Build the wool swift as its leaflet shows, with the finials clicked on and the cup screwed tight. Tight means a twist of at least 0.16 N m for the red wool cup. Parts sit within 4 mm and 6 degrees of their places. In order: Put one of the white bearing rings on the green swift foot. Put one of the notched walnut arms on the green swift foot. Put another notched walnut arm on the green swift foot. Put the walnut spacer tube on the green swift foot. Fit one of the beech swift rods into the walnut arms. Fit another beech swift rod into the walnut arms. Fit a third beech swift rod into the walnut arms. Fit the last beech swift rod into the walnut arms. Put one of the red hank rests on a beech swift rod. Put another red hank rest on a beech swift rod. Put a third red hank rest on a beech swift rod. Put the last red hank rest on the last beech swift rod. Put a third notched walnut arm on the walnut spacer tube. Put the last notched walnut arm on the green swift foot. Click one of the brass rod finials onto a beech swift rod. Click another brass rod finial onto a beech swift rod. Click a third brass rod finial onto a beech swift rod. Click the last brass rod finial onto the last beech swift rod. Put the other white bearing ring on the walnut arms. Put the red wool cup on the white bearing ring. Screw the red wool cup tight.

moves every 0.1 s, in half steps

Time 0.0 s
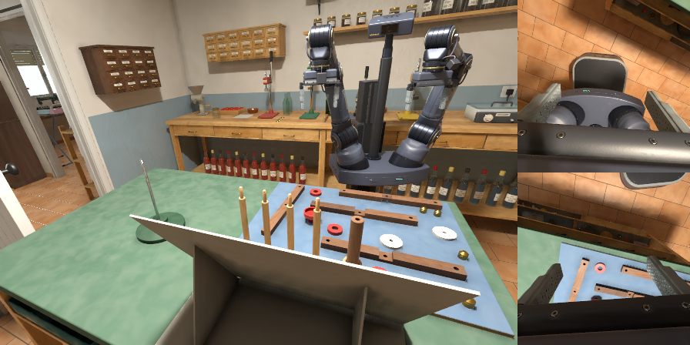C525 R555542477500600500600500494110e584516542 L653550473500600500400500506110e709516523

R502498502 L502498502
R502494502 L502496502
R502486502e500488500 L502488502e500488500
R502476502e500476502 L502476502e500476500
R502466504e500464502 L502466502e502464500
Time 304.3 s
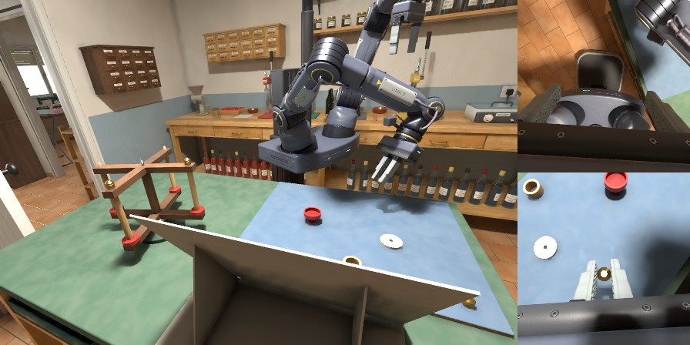C525 R581585407446582482468500595017e544501423 L616501458500600500420500440110e625466532

R397472519500512500500e415456518
R395472521502512500500e416458526
R399472521502514502500e422456535
R397472521500514502500e423454545
R397474521500514500500
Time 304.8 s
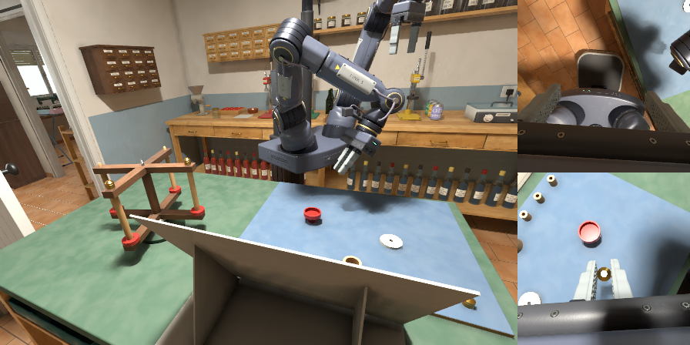C525 R553578412444582489480500598017e521488432 L615501458500600500420500440110e625466532

R401474523500514500500
R401474523500512502500
R399476523500512502500
R397476523500514500500
R397476521500514500500
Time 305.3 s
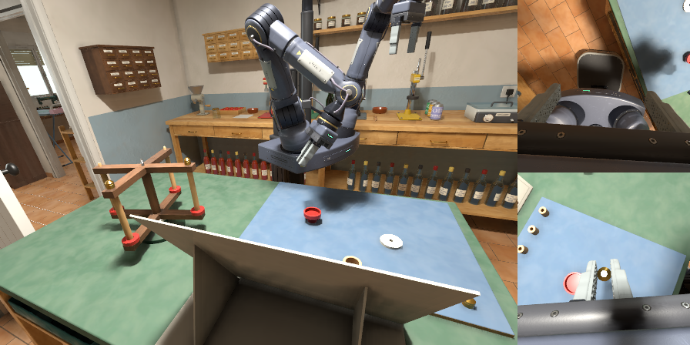C525 R525572418443582496492500600017e507475453 L615501458500600500420500440110e625466532

R397476521500512500500
R399476521500512500500
R399474521500512502500
R399474521500512502500
R397474523500512500500
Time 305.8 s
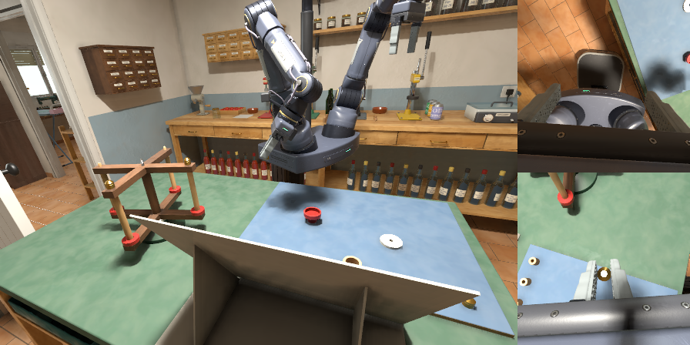C525 R497566423443582503504499600017e506467476 L615501458500600500420500440110e625466532

R397476521498512500500
R397478521498514502500
R395478521500514502500
R399478521500512502500
R397476523500512502500
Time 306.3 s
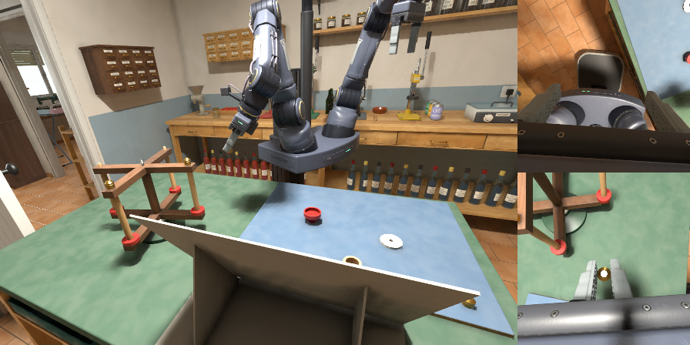C525 R469560429444582510516499599017e511464485 L615501458500600500420500440110e625466532

R395474523500512500500
R393476523500512500500
R395478521498512502500
R397480519498510502500
R397484519500506500500
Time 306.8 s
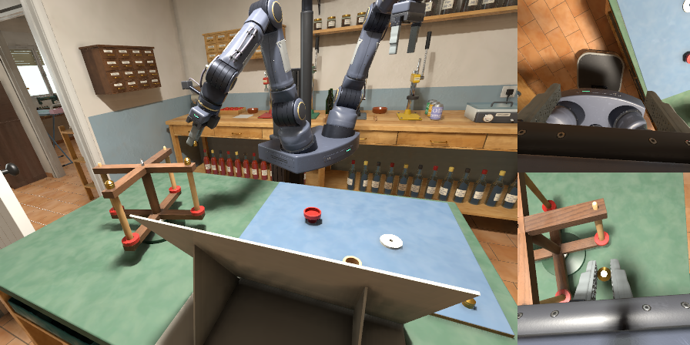C525 R440554434445582516527500596017e510465481 L615501458500600500420500440110e625466532

R405488519500504500500
R419490516
R441496512
R464504506
R484504505
